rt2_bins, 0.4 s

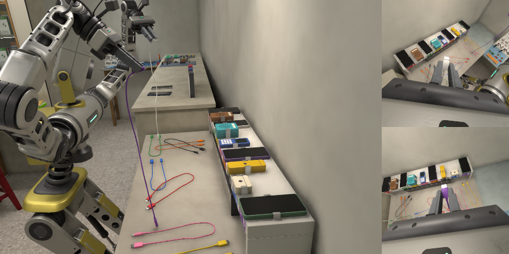R 334 -208 497, 71 2 -70, 3 -100 0, 15. L 317 330 533, 51 -57 -65, -75 -67 -1, 15. Base. Camera 472 -953 610, -1 93 -37, 100 -1 -6

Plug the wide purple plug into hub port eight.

0 128 128 128 128 128 128 255 128 128 128 128 128 128 255 128 128 128
